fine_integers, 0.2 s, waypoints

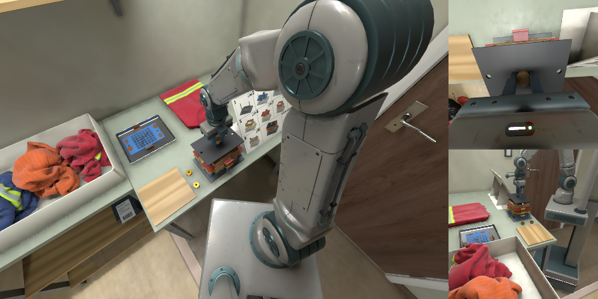R 377 221 159, 0 0 -100, 69 -72 0, 27. Base. Head 6 57. Camera -7 157 702, 54 5 -84, 10 -100 0
37665,22124,15900,-29130,-11735,51,2674,0,0,0,991,10003

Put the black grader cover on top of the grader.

37757,22246,15689,-29128,-11739,50,0,0,1,-3,982,10003
